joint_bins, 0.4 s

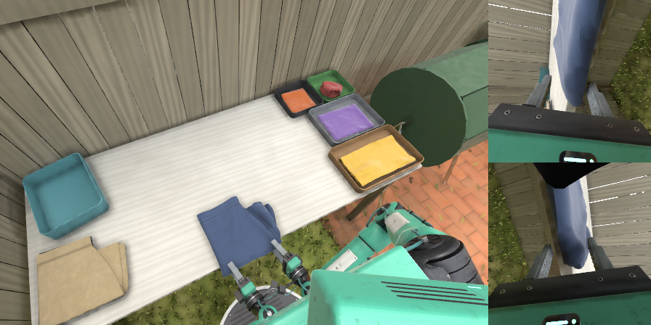R joints 23 36 -111 101 -67 -86 31, 339 -131 10, 96 17 -21, 21 0 98, 58. L joints -9 17 -68 93 -83 -77 12, 336 55 12, 96 17 -21, -22 0 -98, 58. Torso joints 804. Base. Camera 161 115 1067, 47 -25 -85, -44 -90 2

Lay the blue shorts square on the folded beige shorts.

128 126 129 121 118 124 132 94 132 126 127 119 117 125 139 94 128 128 128 128
